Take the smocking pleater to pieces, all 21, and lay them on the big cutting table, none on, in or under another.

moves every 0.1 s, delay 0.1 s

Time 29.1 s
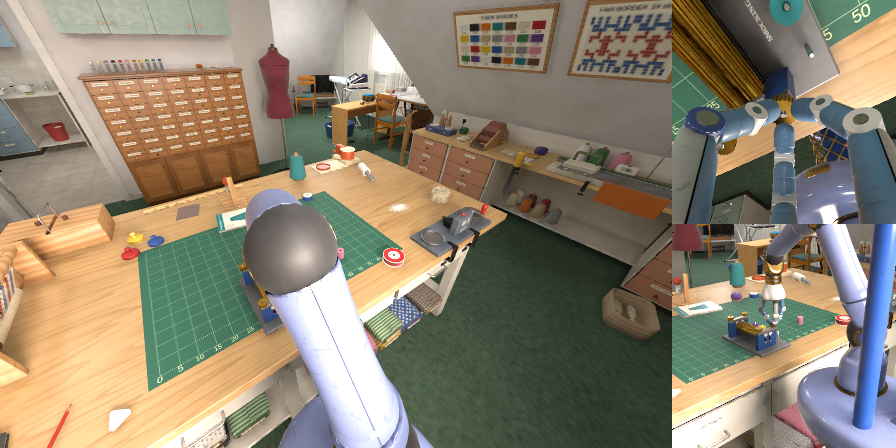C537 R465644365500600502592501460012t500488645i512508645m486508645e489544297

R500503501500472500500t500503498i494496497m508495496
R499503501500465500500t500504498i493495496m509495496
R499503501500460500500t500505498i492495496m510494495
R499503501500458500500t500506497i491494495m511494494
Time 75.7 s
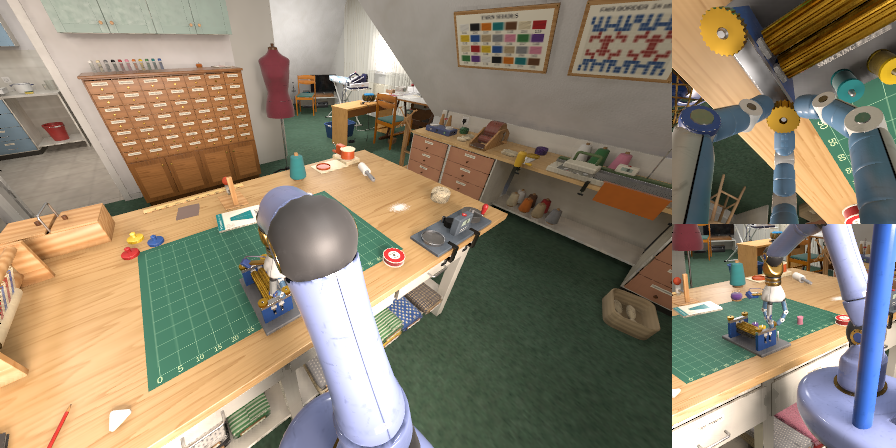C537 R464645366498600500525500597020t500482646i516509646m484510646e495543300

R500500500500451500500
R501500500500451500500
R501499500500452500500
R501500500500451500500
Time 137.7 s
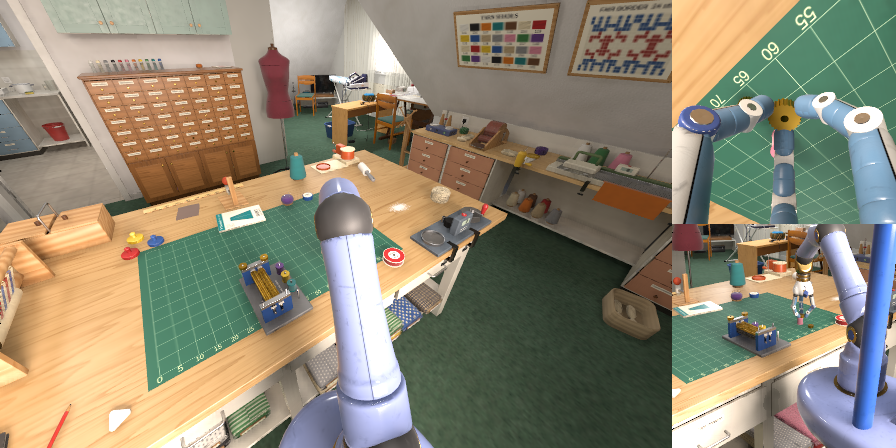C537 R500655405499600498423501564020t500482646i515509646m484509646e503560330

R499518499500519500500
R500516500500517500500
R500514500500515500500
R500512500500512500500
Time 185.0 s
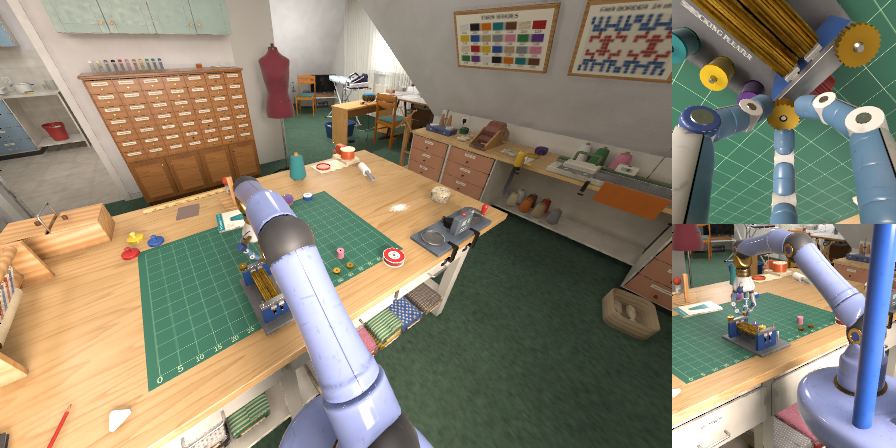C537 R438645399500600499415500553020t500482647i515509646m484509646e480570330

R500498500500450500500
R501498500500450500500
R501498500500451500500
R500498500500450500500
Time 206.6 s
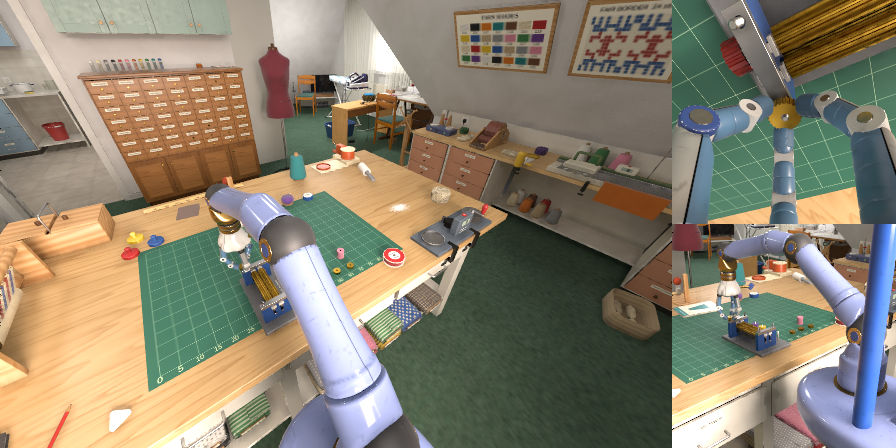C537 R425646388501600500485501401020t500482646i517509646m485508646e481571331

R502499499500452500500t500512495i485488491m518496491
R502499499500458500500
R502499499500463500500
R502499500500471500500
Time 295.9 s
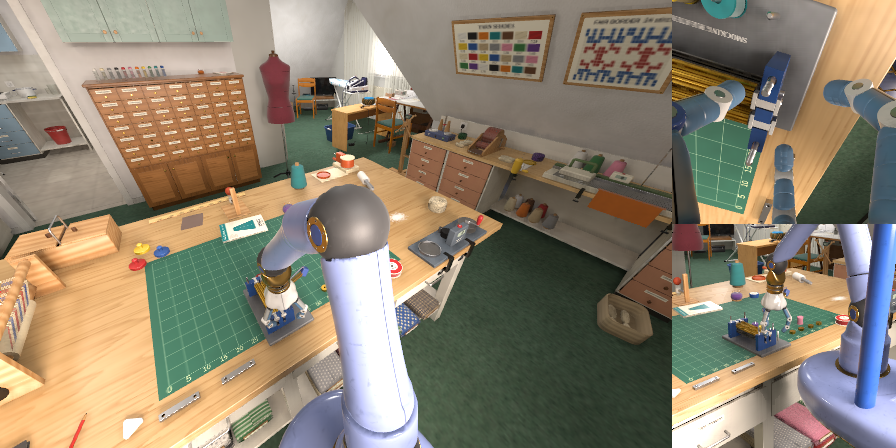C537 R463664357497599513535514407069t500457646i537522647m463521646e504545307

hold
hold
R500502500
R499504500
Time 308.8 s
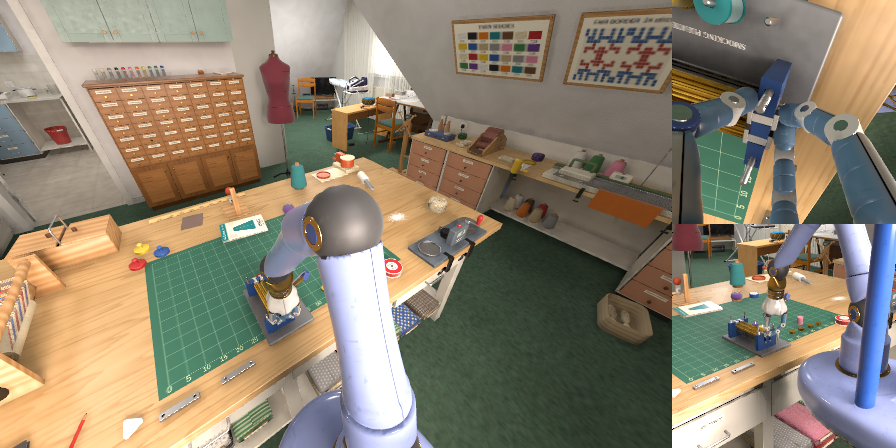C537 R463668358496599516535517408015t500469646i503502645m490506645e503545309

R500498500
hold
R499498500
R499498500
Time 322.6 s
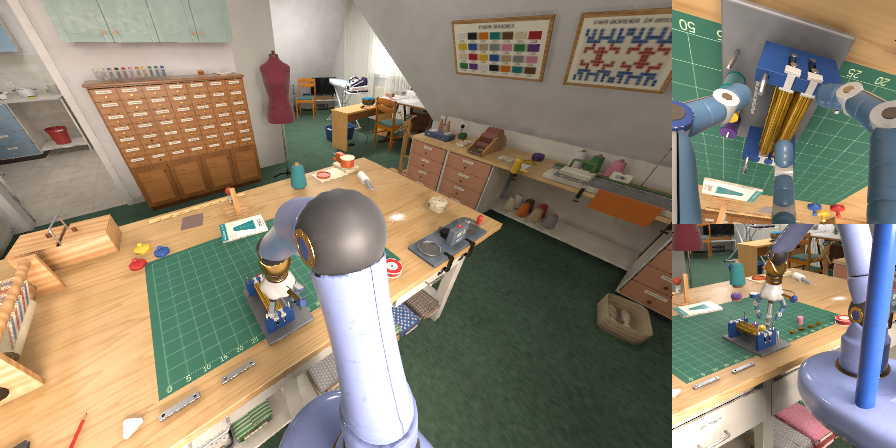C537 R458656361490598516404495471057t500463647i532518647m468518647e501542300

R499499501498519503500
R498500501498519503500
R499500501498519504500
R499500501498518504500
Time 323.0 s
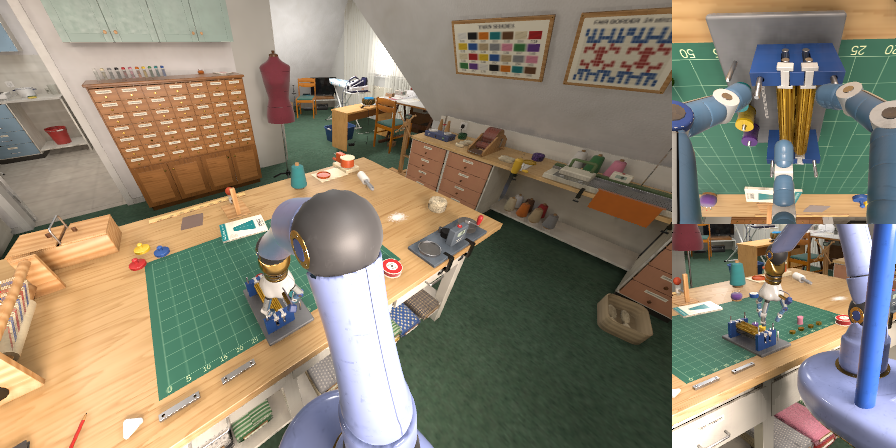C537 R457656362490598516401490499057t500463647i532518647m468518647e500542300

R499499501498518504500
R499500501498519504500
R499500502498519504500
R499500502498519503500
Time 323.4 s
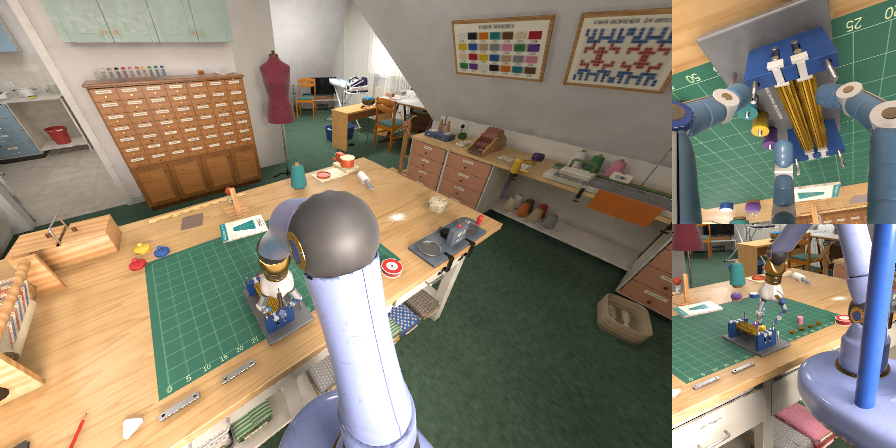C537 R456655362488598516405484527057t500463647i532518647m468518647e499542300

R498500502498519503500
R498500501498518504500e494501496
R499500501498518504500e495500496
R500500501498518504500
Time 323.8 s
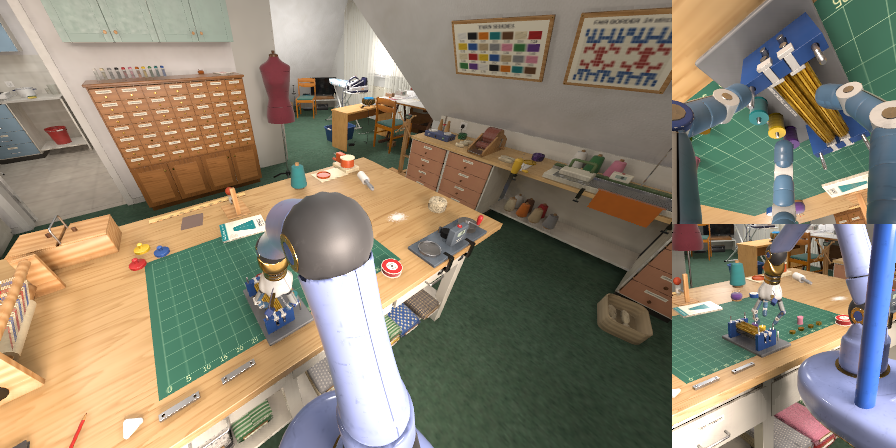C537 R455655364487598516417480553057t500463647i531518647m468518647e497542298

R500501501498517503500
R499504501499515503500
R499508501499513503500
R500514500499509502500
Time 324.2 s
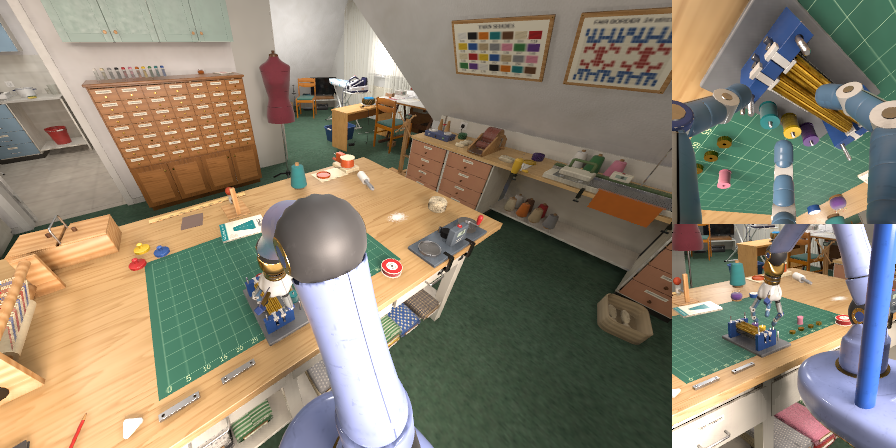C537 R455656365486598517434478572057t500463647i532518647m468518647e496543299

R500518500499507501500
R500517500499505501500
R500513500500504501500
R501508500500502501500
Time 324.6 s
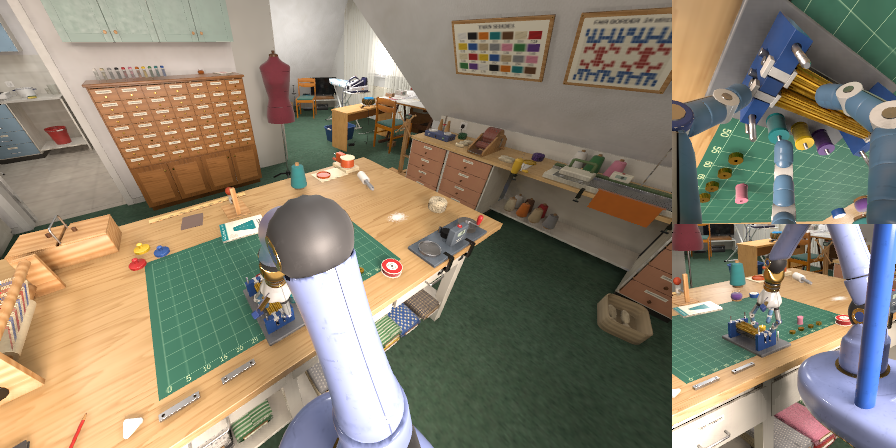C537 R455663365486598517442478578057t500463647i532518647m468518647e493545303

R500505500
R500502500500501500500
hold
R500500499500500500500
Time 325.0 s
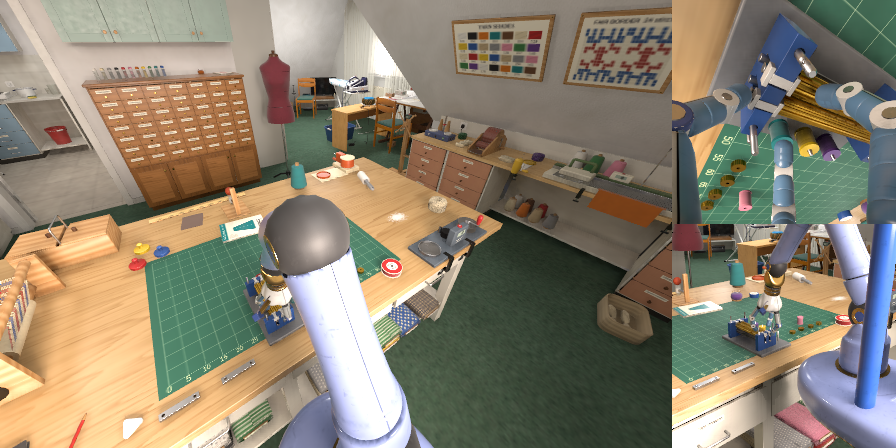C537 R455665365486598517443478579057t500463647i532518647m468518647e492546303

hold
Rt500503500i498499500m503498500
Rt500509500i493496500m508496500
R501499500t500512500i490494500m511494500
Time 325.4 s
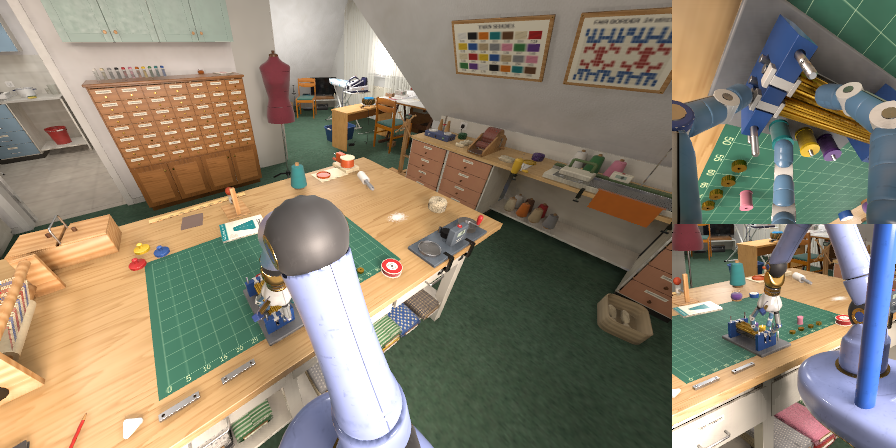C537 R455665365486598517443478579055t500464647i531518647m469518647e492546303

Rt500501500i490494500m511494500
Rt500498499i489494500m511493500
Ri489494500m512493500
Rt500503499i494497500m503498499
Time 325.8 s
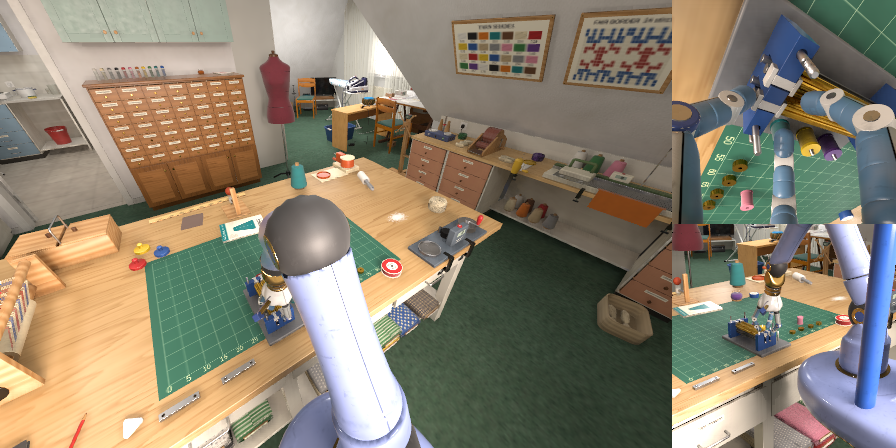C537 R456665365486598517443478579034t500465647i518510647m483510647e492545303

Rt500508499i498499498m503499497
Rt500510498i499499497m502499496
Rt500510498i497498497m504498497
hold
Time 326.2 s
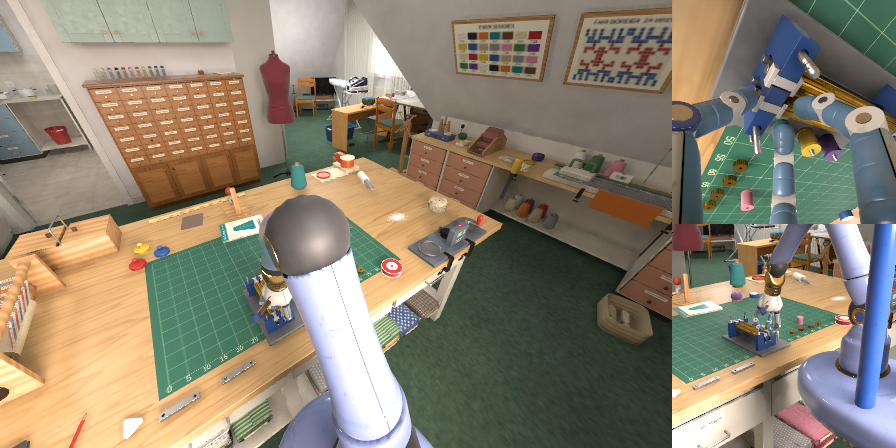C537 R456665364486598517443478579025t500469647i514508644m487508644e492545303

hold
hold
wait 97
R498501502498500498500
R498502502495500496500
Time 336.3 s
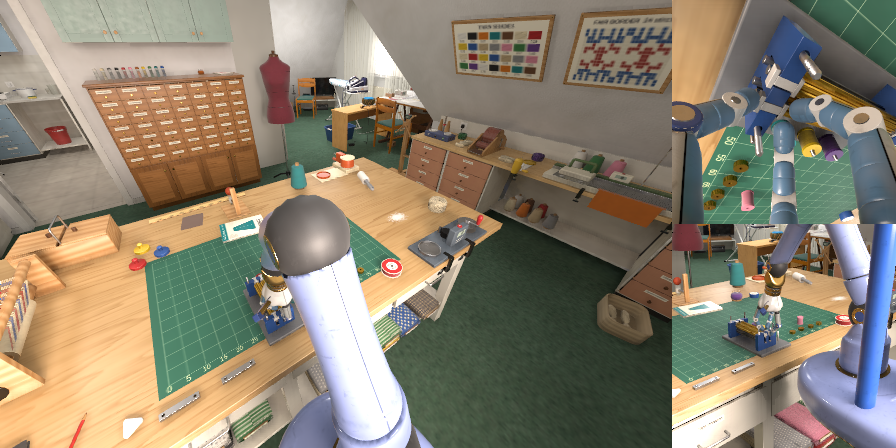C537 R456665364488598516443480580022t500470647i512507644m489507643e491546304

R497502503493500496500
R498502503493500496500
R498502503494500496500
R498502502495500496500
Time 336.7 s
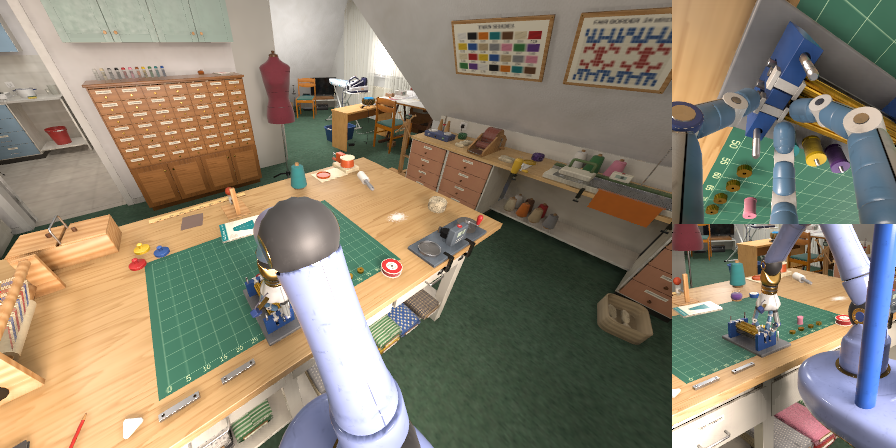C537 R455666364494600506442492581022t500470647i512507644m489507643e488549307

R499502501497500497500
R500501500
hold
Rm501499500
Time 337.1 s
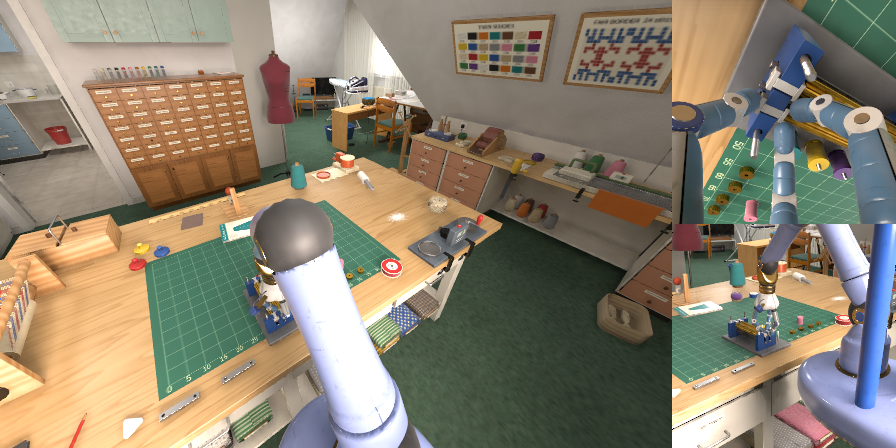C537 R456667364496600503442495581022t500471647i512507644m488507643e487549308

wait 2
R500502500
hold
R500501500
R500500500
R500499500
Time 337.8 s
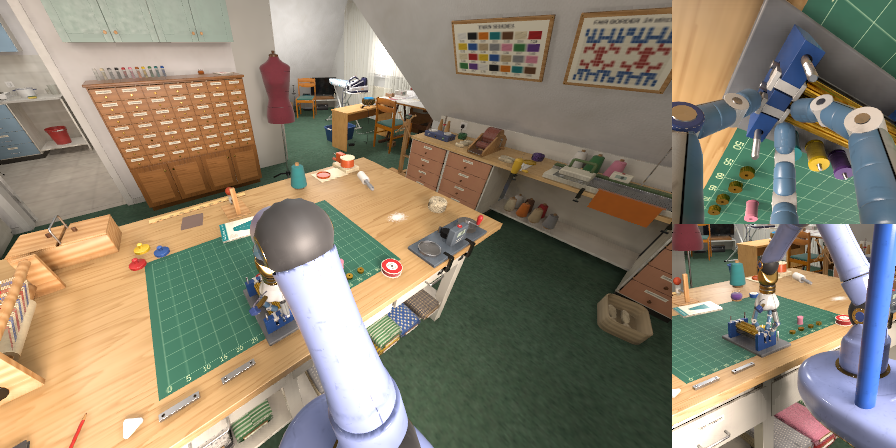C537 R456667364496600503442495581022t500471647i512508644m488508644e488549308

R500498500
R500497500t500504499i501500501m500499501
R500497501
R500497501t500505499m501499500
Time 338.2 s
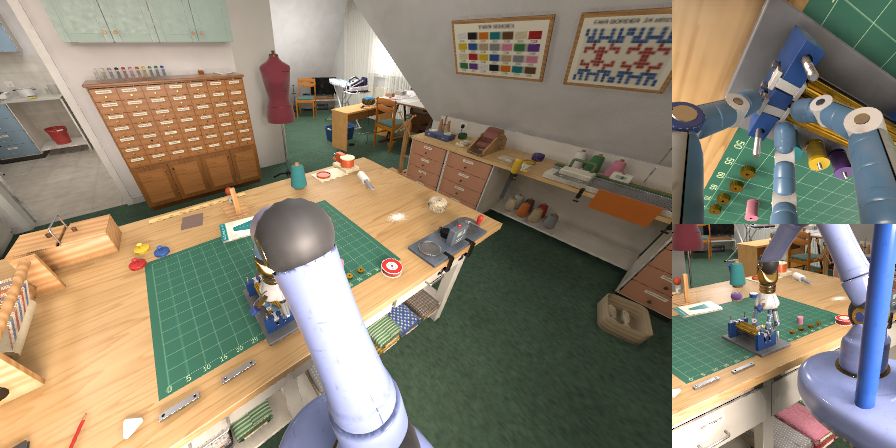C537 R456666364496600503442495581021t500472646i513508644m488507644e488549307

Rt500506498i499499499
R500498501t500507498i497498499m502498499
Rm502499499
Rm502499499
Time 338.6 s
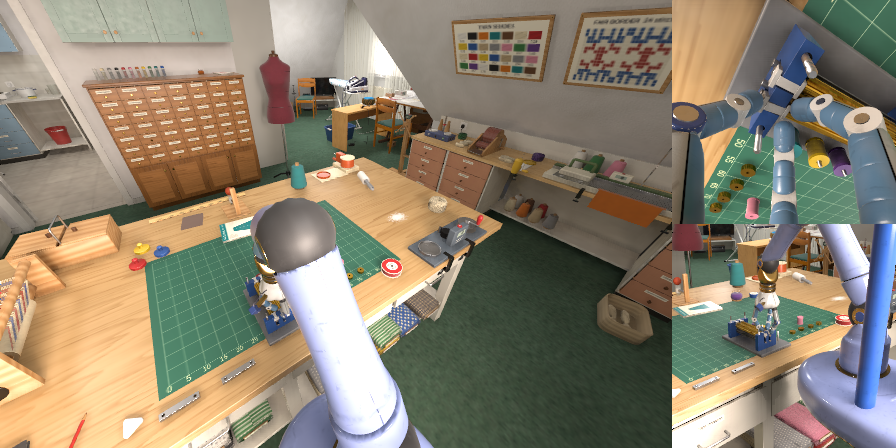C537 R456665364496600503442495581020t500473646i512507644m489506644e488549307

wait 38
Rt500504499i503502501m497502501
Rt500499499i511506502m489506502
Rt500495500i517510503m482510503
Rt500495500i516509502m483510503
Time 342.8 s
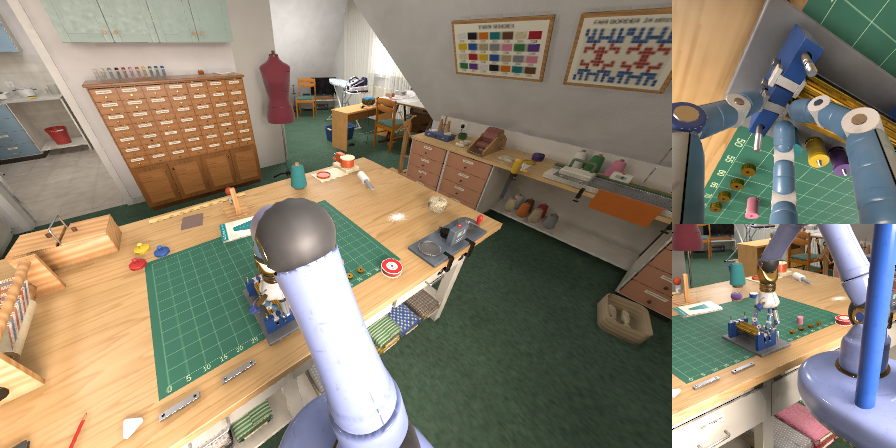C537 R456665364496600503442495581026t500471647i515509645m486508644e488549307

Rt500495500
Rt500498500
Rm498501500
hold
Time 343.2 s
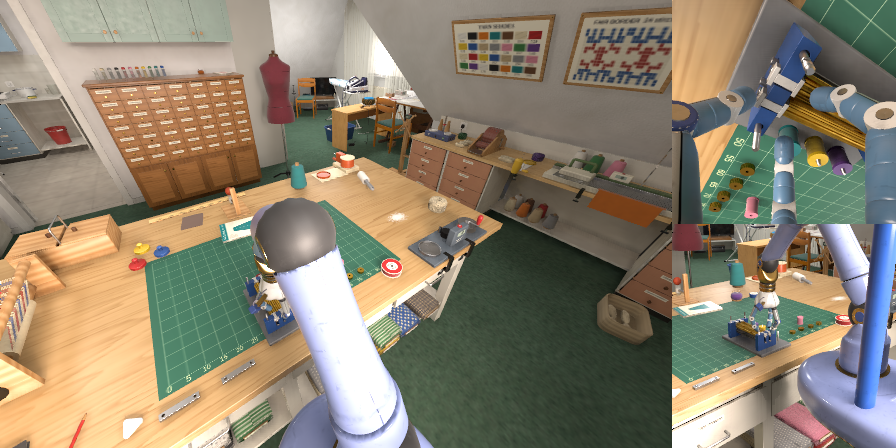C537 R456665364496600503442495581050t500466647i529517647m472517647e488549307

hold
R500494500
R500488499
R501482497499500499500
R501479496497500498500
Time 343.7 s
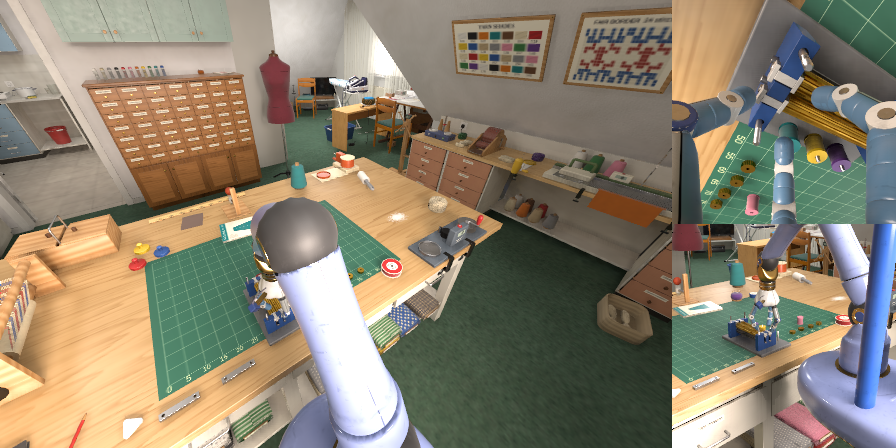C537 R456662364496600503442496581050t500467647i529517647m472516647e490547305

R501483497497500498500
R501488498497500498500
R501494499
R500498500
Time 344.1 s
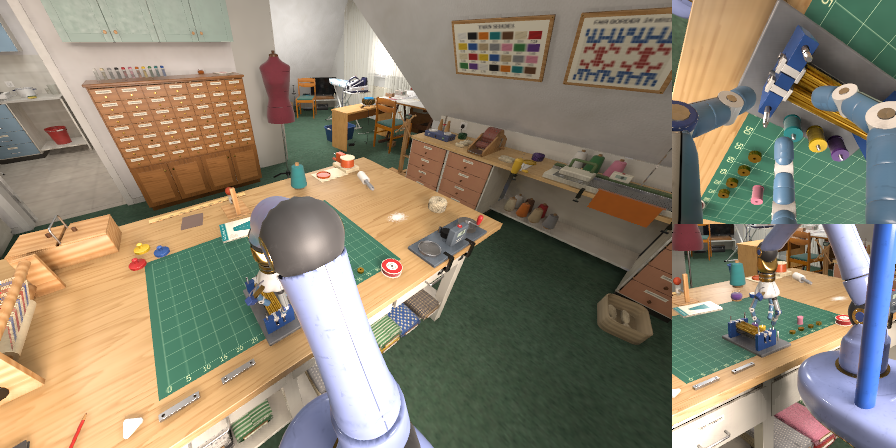C537 R456655362499600499442500581050t500467647i529517647m472516647e491546303

R500500500
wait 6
Rt500498501i502501501m498501501
R500500500t500486504i512507504m488507504
Rt500472504i527516504m472516504
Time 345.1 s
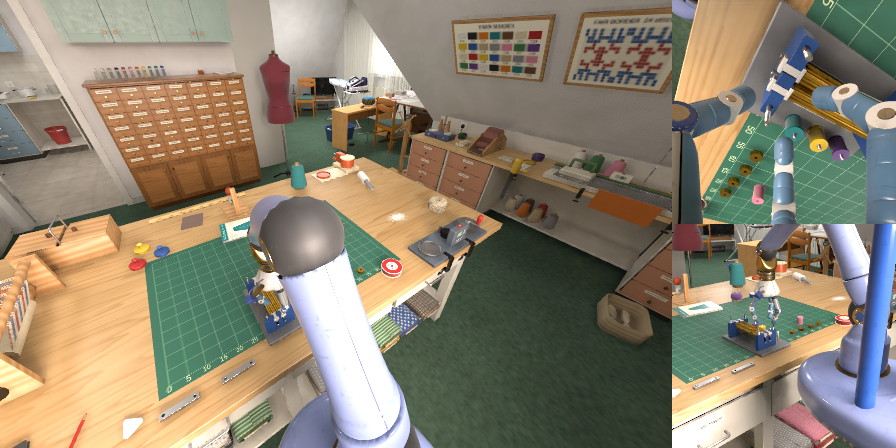C537 R456655362499600499442501581056t500463648i531518648m469518648e491546304

Rt500460500i537521500m463521500
R500500500t500464496i532518496m468518496
hold
hold
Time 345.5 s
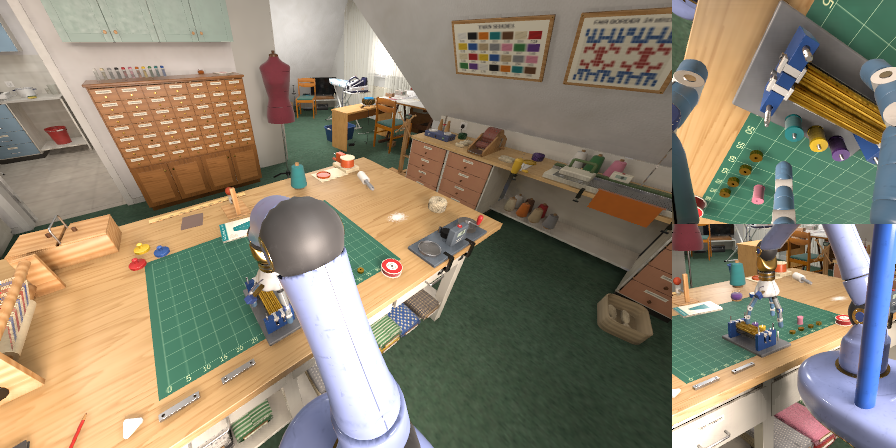C537 R456655362499600499442501581141t500421647i568539648m432539648e491546304

hold
hold
hold
hold
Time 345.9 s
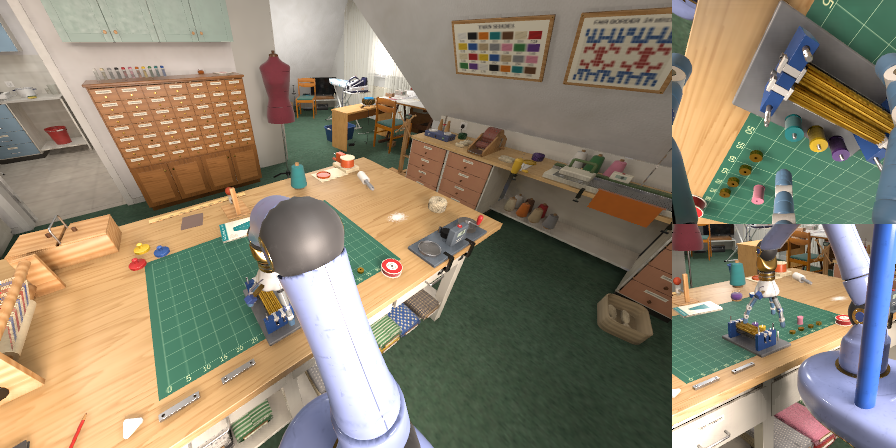C537 R456655362499600499442501581142t500418646i571541646m429540647e491546304

Rt500509500i495497500m505497500
Rt500513500i490494500m510495500
Rt500512500i490494500m510494500
Rt500509500i490495500m509495500
Rt500506500i490495500m509495500
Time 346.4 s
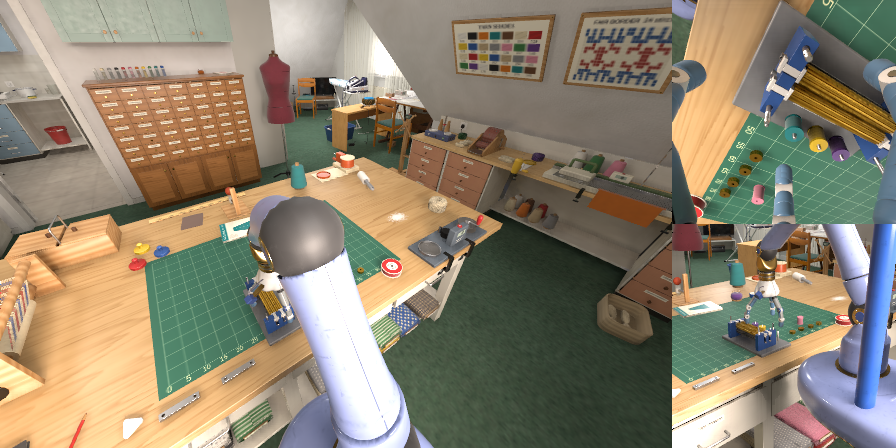C537 R456655362499600499442501581124t500431646i561535647m439535647e491546304

Rt500505500i490494500m509495500
Rt500505500i490494500m509495500
Rt500506500i490494500m509495500
Rt500507500i490494500m510494500
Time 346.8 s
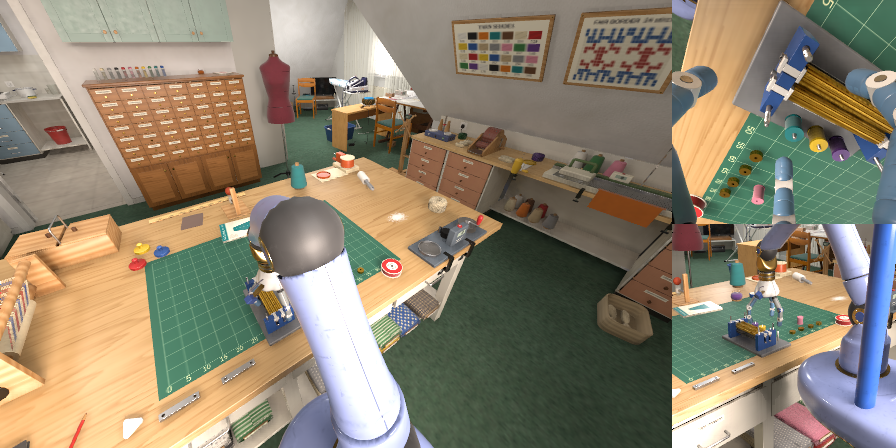C537 R456655362499600499442501581103t500437647i550529647m449529647e491546304

Rt500508500i490494500m510494500
Rt500508500i490494496m510494498
Rt500508500i490494491m510494493
Rt500508500i490494488m510494489
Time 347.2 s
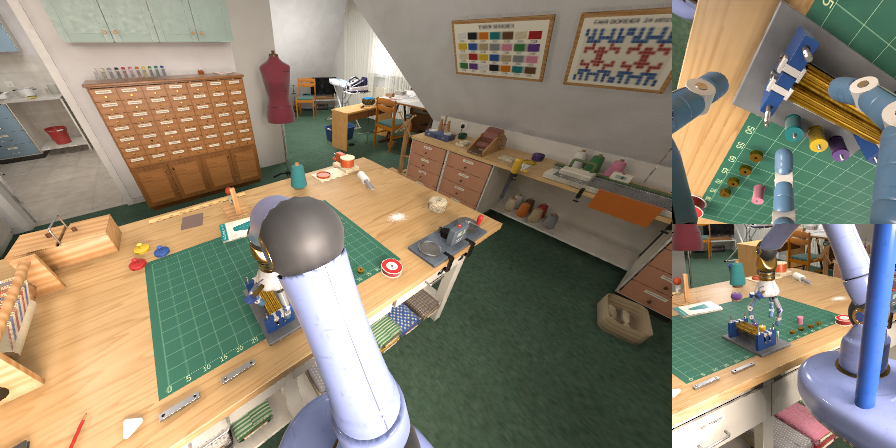C537 R456655362499600499442501581078t500447647i537521645m461523646e491546304

Rt500509499i490494490m511494488
Rt500512493i490495493m510494491
Rt500512490i496498497m505497496
Rt500512488i498499499m503498499
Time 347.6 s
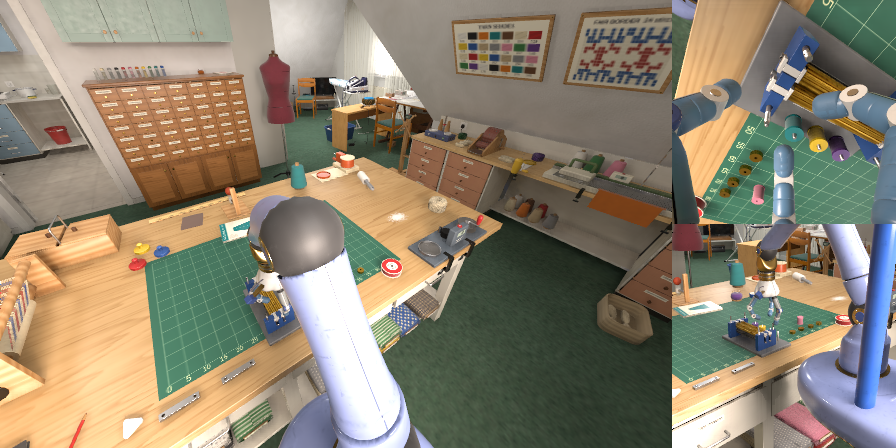C537 R456655362499600499442501581050t500459643i525515633m474515633e491546304

Rt500511492i498499500m503498500
Rt500509495
Rt500500503i497498499m503498499
Rt500494503i499499500m501500500
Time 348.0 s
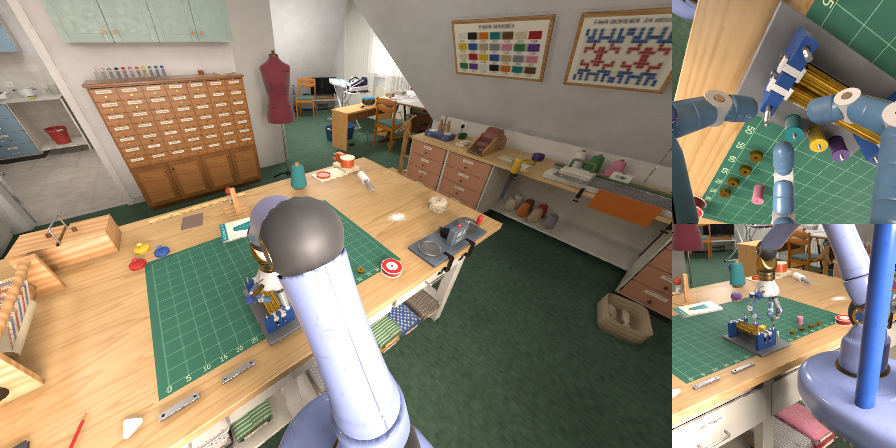C537 R456655362499600499442501581038t500472633i523514633m477513633e491546304

Rt500499499
Rt500503497
hold
Rt500504499
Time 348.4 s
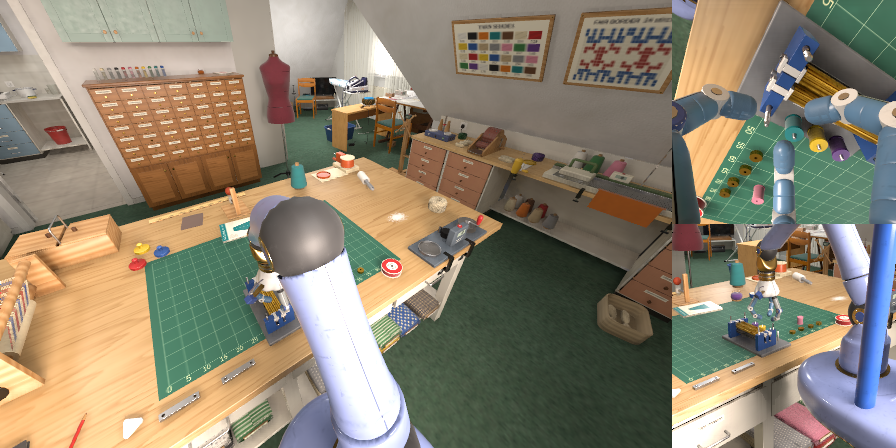C537 R456655362499600499442501581038t500471633i522513633m478513633e491546304

hold
hold
hold
R499503501t500495500i505503500m495503500
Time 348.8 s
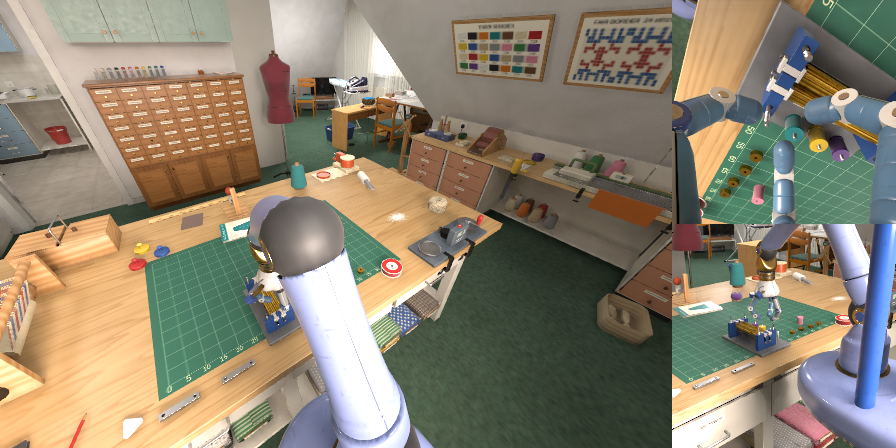C537 R456655362499600499442501581036t500474633i522513633m478513633e491546304

R499507502
R499512502
R499515502
R499519503
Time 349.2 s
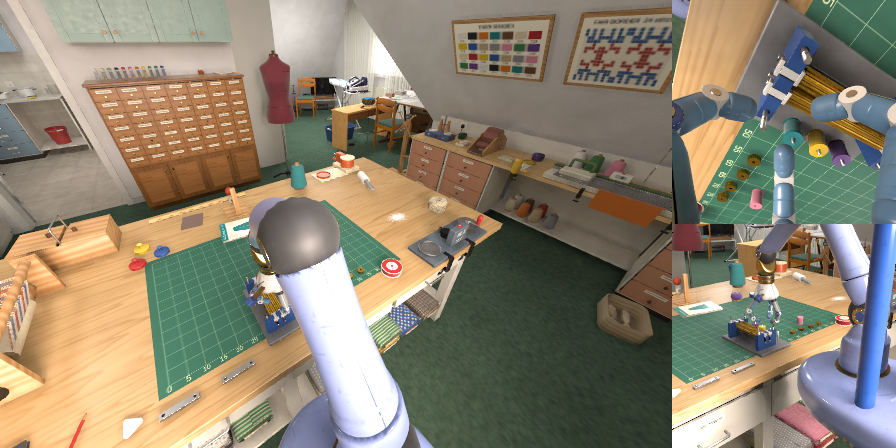C537 R456660363500600499442501581046t500469633i527516633m473516633e489548306

R499520503
R500517502
R500512500
R500508500
